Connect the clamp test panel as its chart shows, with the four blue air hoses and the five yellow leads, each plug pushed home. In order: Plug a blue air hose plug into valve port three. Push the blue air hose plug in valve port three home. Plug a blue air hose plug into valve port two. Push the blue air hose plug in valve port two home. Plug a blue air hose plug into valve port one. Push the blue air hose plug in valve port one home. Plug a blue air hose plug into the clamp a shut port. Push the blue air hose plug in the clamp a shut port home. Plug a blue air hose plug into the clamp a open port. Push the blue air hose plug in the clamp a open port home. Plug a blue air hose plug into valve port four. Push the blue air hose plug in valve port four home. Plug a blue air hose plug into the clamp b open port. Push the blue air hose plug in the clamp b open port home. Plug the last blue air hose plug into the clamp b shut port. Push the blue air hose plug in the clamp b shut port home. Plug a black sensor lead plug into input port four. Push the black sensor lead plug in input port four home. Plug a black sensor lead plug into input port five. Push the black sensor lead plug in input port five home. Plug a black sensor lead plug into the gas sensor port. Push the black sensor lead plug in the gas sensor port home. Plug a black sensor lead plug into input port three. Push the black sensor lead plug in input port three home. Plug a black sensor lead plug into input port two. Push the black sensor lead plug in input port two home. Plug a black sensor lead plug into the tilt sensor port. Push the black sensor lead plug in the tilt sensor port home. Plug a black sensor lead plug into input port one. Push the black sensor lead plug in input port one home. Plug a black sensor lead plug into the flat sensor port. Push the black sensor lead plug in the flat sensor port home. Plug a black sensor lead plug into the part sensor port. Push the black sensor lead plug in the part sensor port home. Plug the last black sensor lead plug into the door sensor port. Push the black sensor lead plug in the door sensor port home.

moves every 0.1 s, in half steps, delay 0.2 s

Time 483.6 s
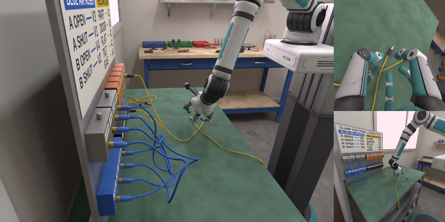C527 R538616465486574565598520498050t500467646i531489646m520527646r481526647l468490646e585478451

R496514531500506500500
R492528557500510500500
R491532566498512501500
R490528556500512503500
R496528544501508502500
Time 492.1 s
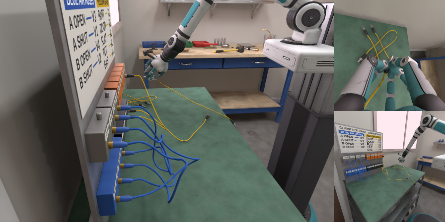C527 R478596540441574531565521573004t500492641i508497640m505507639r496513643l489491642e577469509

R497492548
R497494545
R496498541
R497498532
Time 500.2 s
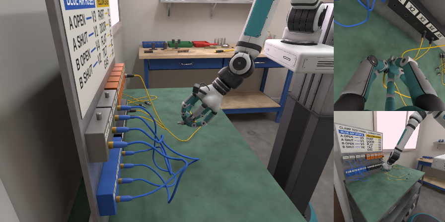C527 R520598411436577499521519596004t500492641i508497640m505507639r496513643l489491642e599463449

R407510494
R409508507
R420504517
R438502521
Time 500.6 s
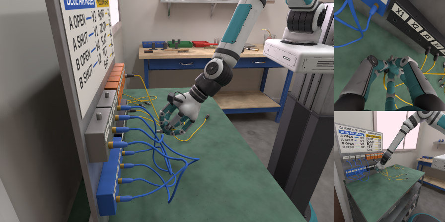C527 R501602405437578498520519596004t500492641i508497640m505507639r496513643l489491642e590474448

R455500520
R475498514
R492496506
R500496503
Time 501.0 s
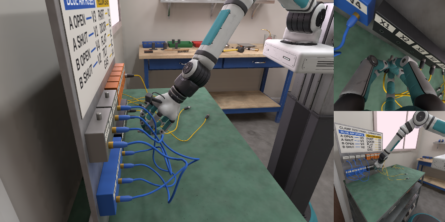C527 R486603409437578498520519596004t500492641i508497640m505507639r496513643l489491642e583481451

hold
hold
hold
hold
hold
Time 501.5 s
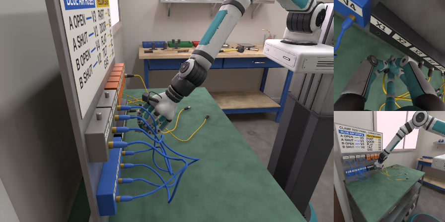C527 R484603409437577498520519596004t500492641i508497640m505507639r496513643l489491642e583481451

hold
R502496503
hold
hold
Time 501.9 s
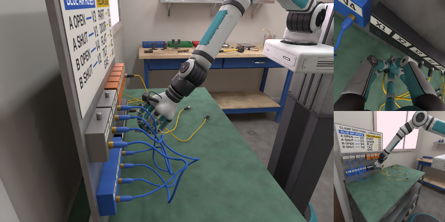C527 R484603409437577498520519596004t500492641i508497640m505507639r496513643l489491642e583481451

hold
R494498522
R486498541
R483498549
R483498546498500501500
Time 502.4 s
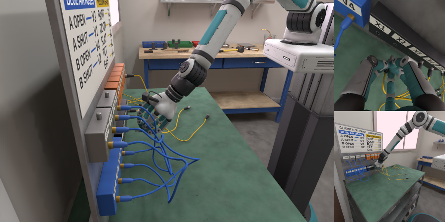C527 R484603411437577498520519596004t500492641i508497640m505507639r496513643l489491642e582481452

R487498535
R489496529i478507482
R495496517
R499498508
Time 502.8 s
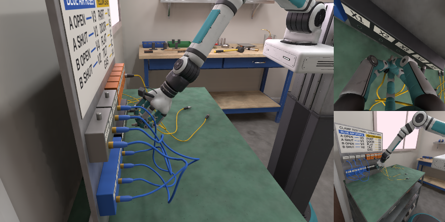C527 R480603420437577497520520596004t500492641i508497640m505507639r496513643l489491642e580480457

hold
hold
hold
hold
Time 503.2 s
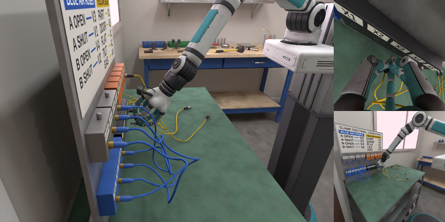C527 R478603422436577497520520596004t500492641i508497640m505507639r496513643l489491642e579480458

hold
hold
R492496499500498500500
R482496496
R483498498
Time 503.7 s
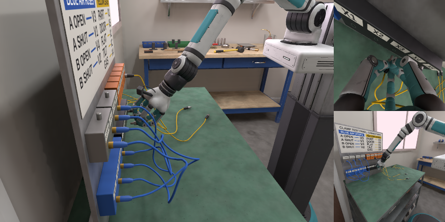C527 R478603422436577497520520596004t500492641i508497640m505507639r496513643l489491642e579480458

R489498499
R494498502
R497498502
hold
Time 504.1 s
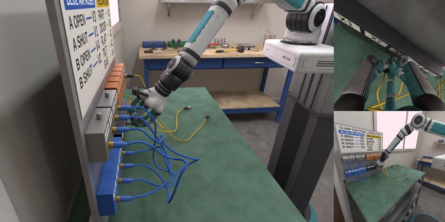C527 R475603421437577497519519596004t500492641i508497640m505507639r496513643l489491642e578482458

R500498503
R500498503
R498498501
hold
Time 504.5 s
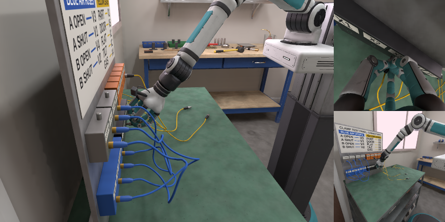C527 R474603421437577497519520596004t500492641i508497640m505507639r496513643l489491642e578483458

hold
hold
hold
R498496501
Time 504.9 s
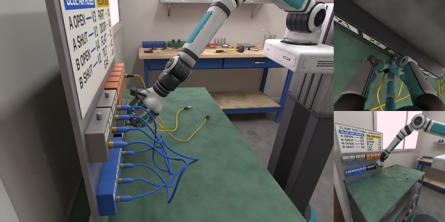C527 R473604421437577497519520596004t500492641i508497640m504507639r496513643l489491642e578484458

R496496501
R496498501
R496498501500500503500
R498498501499500508500
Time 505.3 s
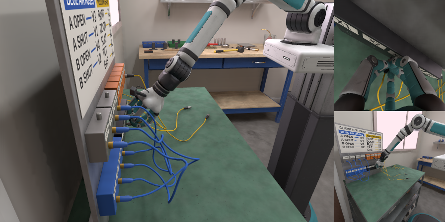C527 R473603421437577497519519596004t500492641i508498640m504507639r496513643l489491642e577484458

R500496503498500514500
R501494504498500517500
R502494503498500520500l524515479
R501496502498500524500
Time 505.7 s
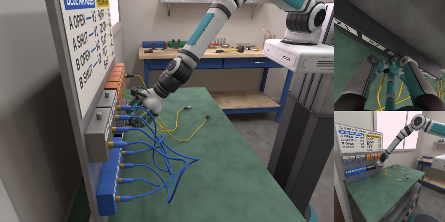C527 R473603421433574497518521596004t500492641i508498640m504507639r496513643l489491642e578484458

R501496502497500528500
R502496503497500528500
R501498502497500522500
Rr514473477
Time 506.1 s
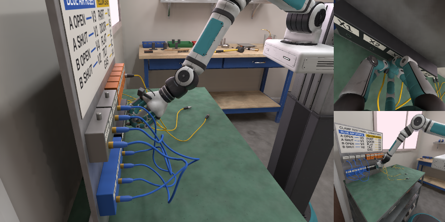C527 R473603421422562495514525596003t500492641i508497640m504506639r496513643l489491643e578485456

hold
hold
hold
hold
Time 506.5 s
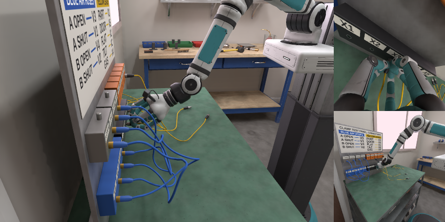C527 R473603421416555494512527596003t500492641i508497640m504506639r496513643l489491643e578487455

hold
hold
R498492504r514474477l525513479
R500490503t500509494i484505489m492488490r511479484l519511486
R500488503t500498501i498501500m500499501r502492496l506506497
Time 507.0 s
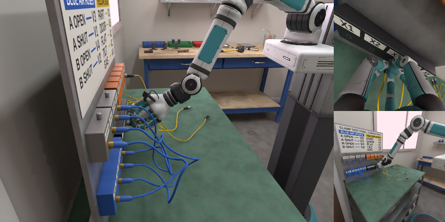C527 R473603421416555494512527596003t500492641i508497640m504506639r496513643l489491643e578487455

R500488503t500489505i510497505m507510506r494503502l494501503
Rt500486505i514496506m510513507r491507503l489500504
Ri512497504r492505502l488500503
Rr493504502l489502503
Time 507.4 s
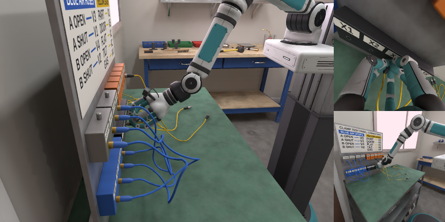C527 R473602421416554495512527595013t500486644i512496643m507510643r493515645l486490645e578486455

Rr497501501l495502501
R510500503501496504500t500496500i505498500m503504500r497503500l497501500
R515504503502492509500t500494500i506498500m503505500r497504500l497499499
R511510504501492507500t500495500m503504500
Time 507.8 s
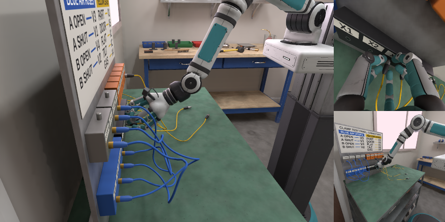C527 R473602421416554494511527596031t500477647i522493646m514519647r486520647l475492647e578486455

R502512503501494504500t500502500i498501500m499498500r501498500l503501499
R501510502t500505500m497496500r503496500l505501500
R504506502
Rt500505500i496501500m497496500r503495500l504501500
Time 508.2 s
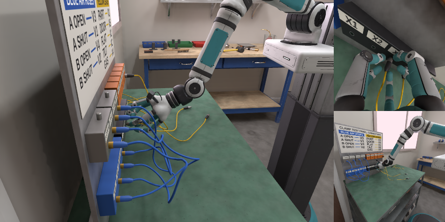C527 R474604421414550491505527596038t500473646i526492646m516522647r484522647l474492646e577487455

R502498503t500505500i496501500m497496500r503495500l505501500
Rt500505500i496501500m497496500r503495500l505502500
Rt500505500i496501500m497496500r504495500l505502500
Rt500505500i496501500m497496500r504495500l505502500
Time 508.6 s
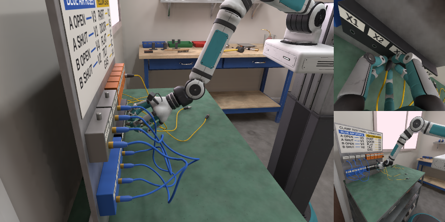C527 R474605421414550491505527596025t500480647i521493646m512517647r488516647l480493647e577488455

Rt500505500i496501500m497496500r504495500l505502500
Rt500505500i495502500m497495500r504495499l505502500
Rt500505500i495502500m497495499r501499499l500500499
Rt500499500i495502500m496495500
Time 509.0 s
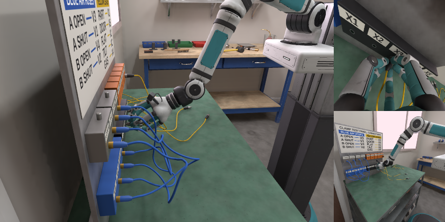C527 R474605421414550491505527596014t500485647i517494647m509513647r491512648l484495647e577488455

Ri495502500m499499500
Rt500511494i487504492m491488491r510485491l516505492
Rt500520489i477507483m485479482r517476482l527509484
R498500501t500522487i475508480m484478479r518475479l530509481
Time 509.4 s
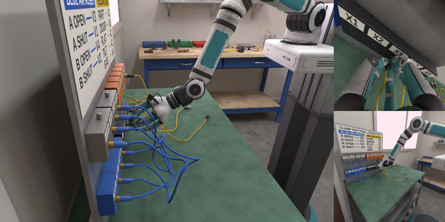C527 R474605421414550491505527596013t500485647i513496648m507510648r491513648l483495647e577488455

R497500502t500521486i474509479m484477479r518474478l530510479
R492502503t500523484i471509476m482475475r519472474l532510475
R490502503t500525482i469510473m480473472r521470471l534511472
R487502503t500526481i467510471m480472470r522469468l536511470
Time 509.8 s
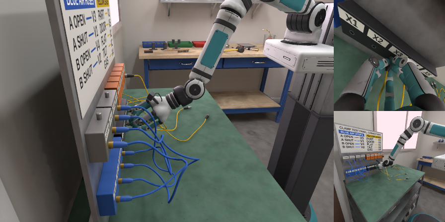C527 R474605421414550490505527596008t500488646i512496646m506509646r493511647l486496647e577488455

R482504504
R481504502
R481506502
R484506505
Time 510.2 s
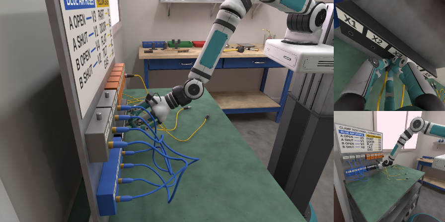C527 R473605421414550490505527596007t500488646i511496646m506508646r493511647l486496647e577489456

R481508505
hold
R482510504
hold
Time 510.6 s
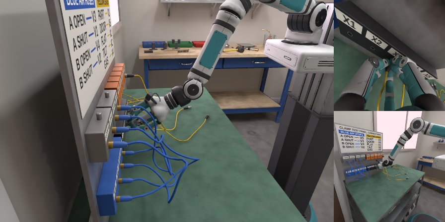C527 R472605421414549490504527596007t500489646i511496646m506508646r493511647l486496647e576490456

hold
R487506505
R491504505
R495502504
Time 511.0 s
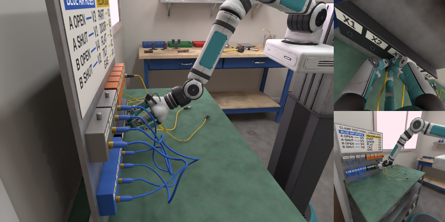C527 R472605421413549490504527596007t500489646i511496646m506508646r493511647l486496647e576490456

R500500503
R500498503
R500498503t500525482i468510472m480473471r521469469l536511470
Rt500518487i476508480m485480480r516476478l527508479
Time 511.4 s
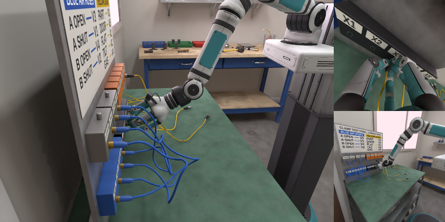C527 R473605421414549490505527596007t500489646i511496646m506508646r493511647l486496647e576489456

Rt500503496i494502494m497495494r504492493l510503493
Rt500492500i508498500m505507500r496504499l496498499
Rt500490501i510497502m507509501r494506500l494497500
Rt500490502i510497503m507509502r494507501l493497501
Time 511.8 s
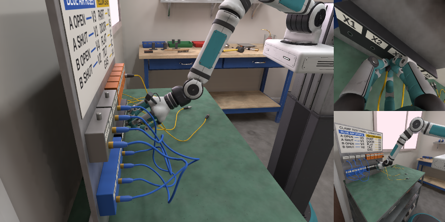C527 R472605421414550490505527596009t500487645i512496645m507509645r493512646l486496646e577489456

Rt500495501i506498502m504505502r495505501
Rt500500501i501499501r499502501l498500501
R504498502t500499500i502499500m501501500r499501500l498500500
R510496503t500495500i505498500m503504500r497504500l496499500
